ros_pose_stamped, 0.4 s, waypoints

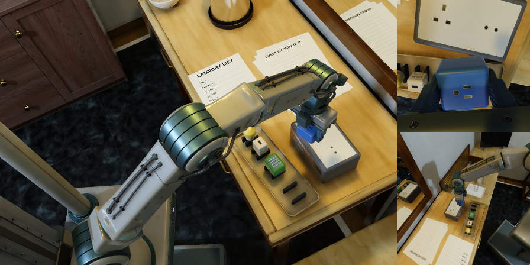R 564 317 195, 0 -1 -100, 68 -74 0, 54. Camera 431 -236 1152, -15 51 -85, 99 1 -17
pose: {position: {x: 0.5636, y: 0.3174, z: 0.1952}, orientation: {x: 0.932, y: 0.363, z: -0.001, w: 0.002}}
gripper: {position: 0.0535}

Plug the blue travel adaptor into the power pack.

pose: {position: {x: 0.5766, y: 0.3442, z: 0.1964}, orientation: {x: 0.827, y: 0.562, z: -0.001, w: 0.000}}
gripper: {position: 0.0435}
